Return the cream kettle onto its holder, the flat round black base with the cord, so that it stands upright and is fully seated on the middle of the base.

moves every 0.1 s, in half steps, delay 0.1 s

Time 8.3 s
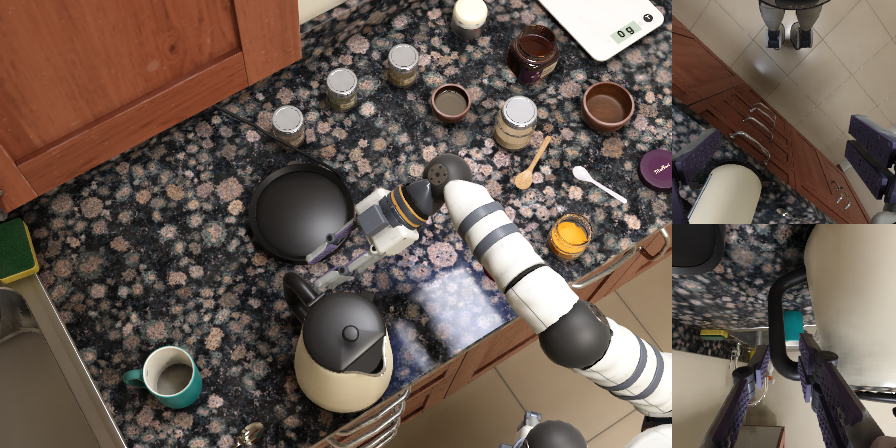C567 R495817365425556464543499410031e577784331 L559808287500600500477500403120e565773224

R496494509480490522500e499512543
R494496508480488522500
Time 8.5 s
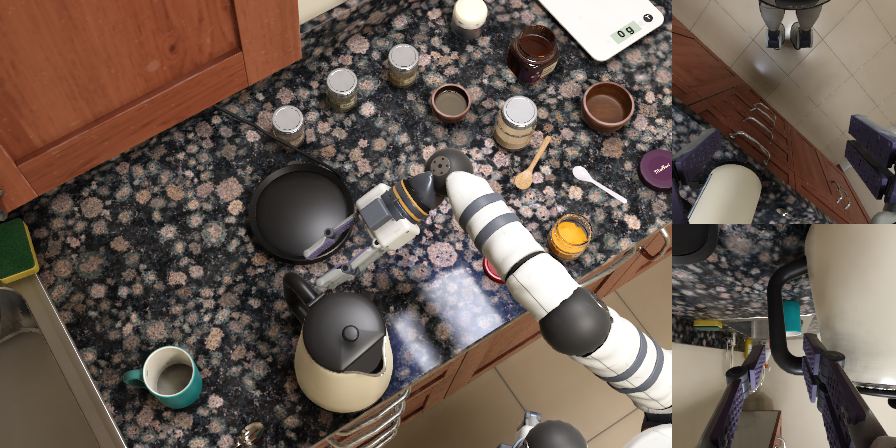C567 R495816366422545456548496412048e577784335 L559808287500600500477500403120e565773224

R494496508481488523500
R494496508481488523500
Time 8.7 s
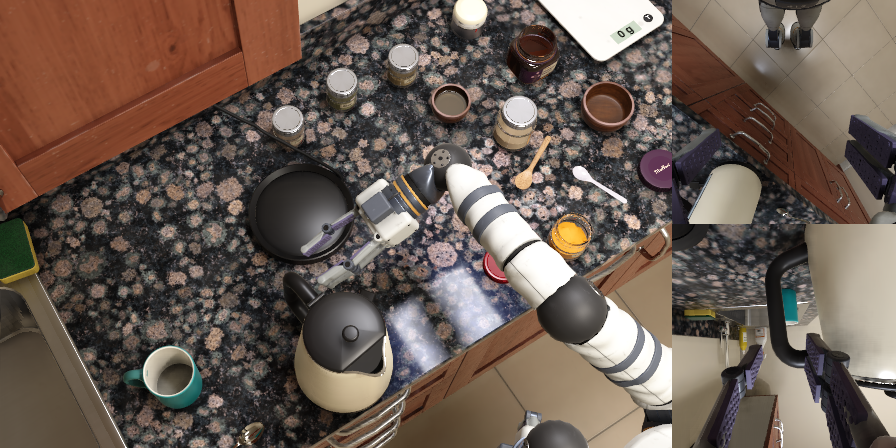C567 R495815367421535450552493415046e577786340 L559808287500600500477500403120e565773224

R493494507480488525500
R493494507480490525500
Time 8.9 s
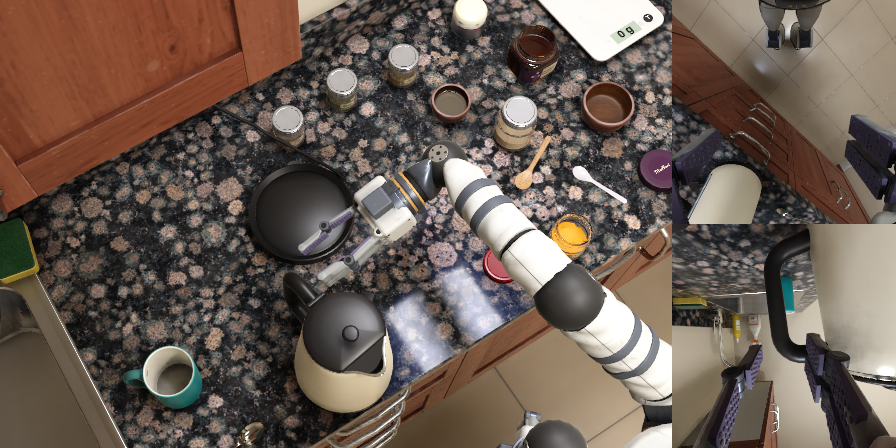C567 R494815367421528445555493417046e577788345 L559808287500600500477500403120e565773224

R493494507482492522500
R492494504485492519500
